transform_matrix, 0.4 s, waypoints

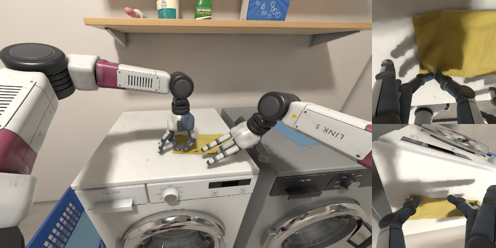R 701 192 874, 6 46 -89, -90 40 15, 55, tips 0 -38 145, 23 102 130, 0 35 147, -23 102 130. L 613 340 877, 0 0 -100, 57 -82 1, 0, tips 0 11 143, 23 -87 142, 0 -7 144, -23 -77 145. Camera 290 57 1210, 68 55 -48, 63 -78 0
right matrix: -0.425 -0.904 0.055 0.701 -0.792 0.400 0.462 0.192 -0.439 0.152 -0.885 0.874; gripper: 0.055; thumb: 0.000 -0.038 0.145; index: 0.023 0.102 0.130; middle: 0.000 0.035 0.147; ring: -0.023 0.102 0.130
left matrix: 0.823 0.568 0.004 0.613 0.568 -0.823 -0.005 0.340 0.001 0.006 -1.000 0.877; gripper: 0.000; thumb: 0.000 0.011 0.143; index: 0.023 -0.087 0.142; middle: 0.000 -0.007 0.144; ring: -0.023 -0.077 0.145

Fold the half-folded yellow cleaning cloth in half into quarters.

right matrix: -0.428 -0.903 0.050 0.700 -0.791 0.401 0.462 0.192 -0.437 0.158 -0.886 0.872; gripper: 0.058; thumb: 0.000 -0.040 0.145; index: 0.023 0.103 0.129; ring: -0.023 0.103 0.129
left matrix: 0.823 0.569 0.004 0.610 0.569 -0.823 -0.005 0.344 0.000 0.006 -1.000 0.879; gripper: 0.001; thumb: 0.000 0.013 0.144; index: 0.023 -0.094 0.136; middle: 0.000 -0.009 0.145; ring: -0.023 -0.091 0.138
